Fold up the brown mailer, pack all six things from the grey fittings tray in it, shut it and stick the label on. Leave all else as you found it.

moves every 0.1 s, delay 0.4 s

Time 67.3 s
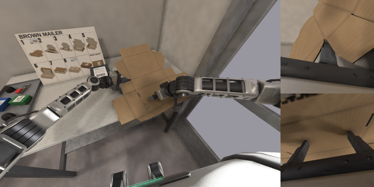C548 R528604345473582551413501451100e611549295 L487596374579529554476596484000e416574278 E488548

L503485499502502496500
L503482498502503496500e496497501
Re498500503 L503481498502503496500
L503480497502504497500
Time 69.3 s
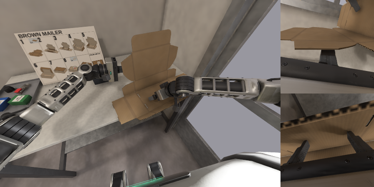C548 R528605345472582550413500451100e611548296 L494570363593512534488599496000e413570279 E488548

L502503498499501501500
L505504495499503502500
L507505492499505503500
L508506491498506504500
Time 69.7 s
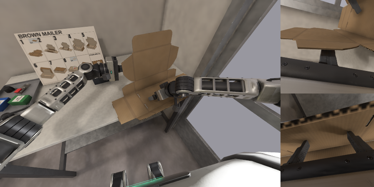C548 R528605345472582550413500451100e611548296 L494569363594512533489599497000e413570279 E488548

L509507491498506505500
L510508492499506505500
L510509494499506505500e503493506
L509509495499506505500
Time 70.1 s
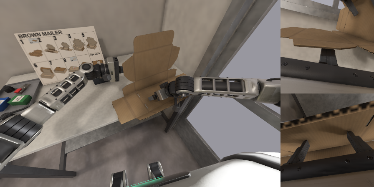C548 R528605345472582550413500451100e611548296 L496571361595515529485599496000e413569280 E488548

L507511497499506505500
L506513499499505505500
L506515500499505506500
L505517500499505506500
